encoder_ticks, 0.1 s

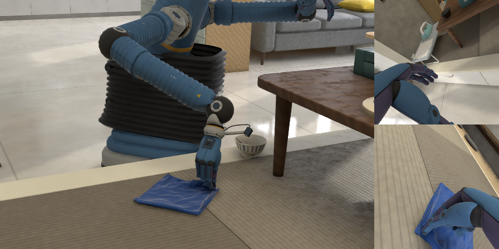R joints 80 94 -68 78 61 -70 92, 562 -1017 25, 1 7 -100, -11 -99 -7, 0, tips 16 26 144, 16 42 143, 6 38 69, -9 36 58. L joints 120 21 -58 114 62 -116 76, 703 -28 426, 0 0 -100, -100 0 0, 116, tips 15 27 139, 23 -111 142, 6 -111 142, -10 -112 137. Torso joints 9. Camera 992 -2520 749, -31 90 -32, 94 33 2
2954,3115,1279,2941,2746,1253,3096,0,16,26,144,16,42,143,6,38,69,-9,36,58,3418,2290,1391,3340,2754,726,2911,116,15,27,139,23,-111,142,6,-111,142,-10,-112,137,9

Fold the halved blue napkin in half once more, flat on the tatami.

2953,3109,1280,2919,2780,1258,3069,0,15,36,144,17,34,139,7,37,67,-9,36,58,3418,2290,1391,3340,2754,726,2911,116,15,27,139,23,-111,142,6,-111,142,-10,-112,137,9
